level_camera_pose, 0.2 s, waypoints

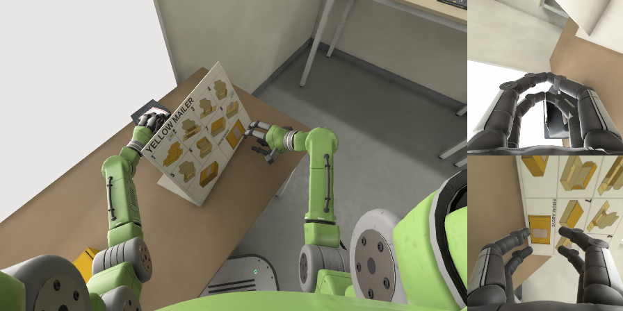R 67 657 443, -66 60 45, -54 -80 27, 44, tips 18 -30 147, 18 30 146, -18 30 147, -18 -30 147. L -269 670 543, 32 17 93, 20 95 -24, 0, tips 18 7 143, 18 -2 142, -18 -5 143, -18 5 143. Base. Camera 1531, 0 87 50, 100 0 0
R517664361434560545446420527044t500500500i500500500m500500500r500500500 L433667386532517593520595476000t500500500i500500500m500500500r500500500 B500500500

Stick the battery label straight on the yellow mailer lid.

R517664361434559546447420528043 L431663385532516593518596478000t500477485i500531476m500535473r500466473
